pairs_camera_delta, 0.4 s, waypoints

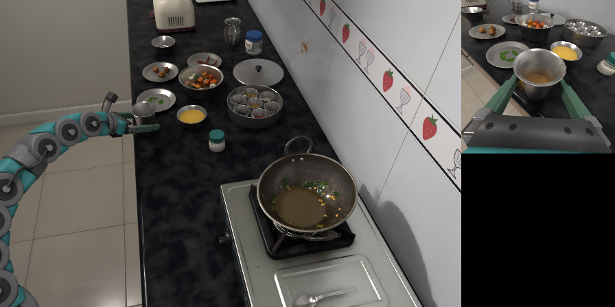R -272 -105 1251, 57 -12 82, 76 46 -46, 80. Camera 1703, 1 -71 -70

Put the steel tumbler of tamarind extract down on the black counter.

position x=-42 y=+8 z=-60 rotation rx=-0.1 ry=+0.1 rz=+0.1
